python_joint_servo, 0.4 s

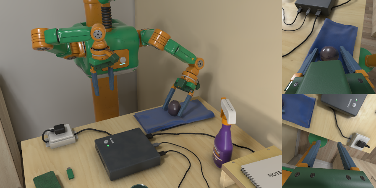R joints 126 37 -99 109 -59 93 56, 313 -110 907, 1 1 -100, 26 -97 -1, 56. L joints 109 -15 129 108 100 93 21, 379 159 777, 26 -64 -73, -93 -37 -1, 72. Torso joints 647. Camera 1252 -361 1420, -80 35 -49, 41 91 -2
right.servo_j([2.195, 0.646, -1.722, 1.907, -1.036, 1.616, 0.977])
right.gripper.move(0.056)
left.servo_j([1.896, -0.256, 2.245, 1.890, 1.739, 1.624, 0.372])
left.gripper.move(0.072)
torso.move(0.647)

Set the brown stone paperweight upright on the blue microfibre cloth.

left.servo_j([1.910, -0.259, 2.236, 1.897, 1.727, 1.631, 0.379])
left.gripper.move(0.080)
